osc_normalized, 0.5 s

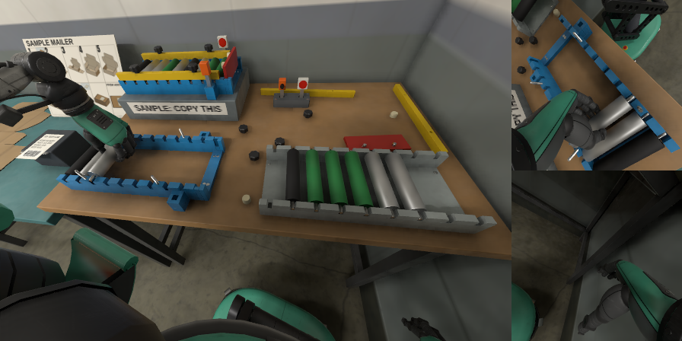R 225 -289 603, 0 0 -100, 100 0 0, 96, tips 15 -12 123, 21 106 124, 4 106 125, -13 107 122, -28 104 102. L 305 564 906, -9 51 -85, -21 83 52, 25, tips 15 -27 124, 21 -67 126, 4 -67 125, -12 -67 122, -27 -62 109. Base. Head 24 42. Camera 150 34 1244, 55 30 -78, 40 -91 -7

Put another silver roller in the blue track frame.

[0.000, 0.000, 0.000, 0.000, 0.000, 0.000, -1.00, 0.000, 0.000, 0.000, 0.000, 0.000, 0.000, 0.000, 0.000, 0.000, 0.000, 0.000, 0.000, 0.000, 0.000, 0.000, 0.002, -0.004, -0.070, 0.000, 0.000, 0.000, 0.79, 0.000, 0.000, 0.000, 0.000, 0.000, 0.000, 0.000, 0.000, 0.000, 0.000, 0.000, 0.000, -0.008, -0.003, 0.001, 0.000, 0.000, 0.000, 0.000, 0.000]
